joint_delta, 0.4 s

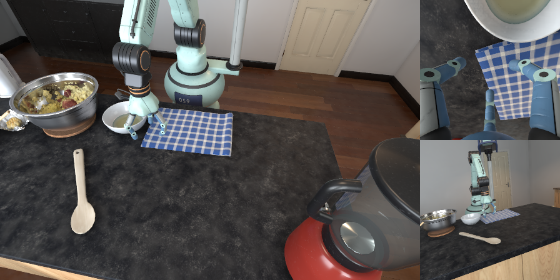R joints 5 21 108 1 44 -144, 455 -36 69, 0 1 -100, -74 67 0, 79, tips 0 -54 147, 39 23 146, -37 22 146. Torso joints 292. Camera 944 243 570, -69 -9 -72, -17 99 3

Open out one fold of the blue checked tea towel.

R500517506496475503469t500517500i487492500m512493500
